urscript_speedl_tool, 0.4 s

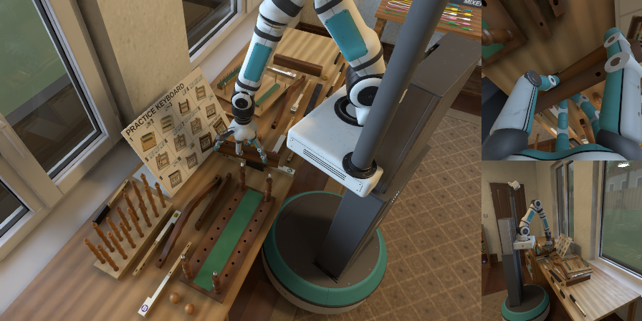R 10 919 809, 0 100 0, 30 0 95, 23, tips 0 -20 146, 94 -31 142, 9 17 145, -9 17 145, -94 -31 143. Base. Camera 1017, 0 77 63, 100 0 0

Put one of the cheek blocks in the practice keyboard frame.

speedl(in_tool([0.064, 0.185, -0.051, 0.00, 0.00, -1.48]), a=5)
rq_move(241)
set_thumb([0.000, 0.000, 0.000])
set_index([-0.006, 0.003, 0.003])
set_middle([0.005, -0.001, -0.001])
set_ring([-0.006, -0.004, -0.002])
set_little([0.007, 0.004, 0.003])
set_base([0.000, 0.000, 0.000])
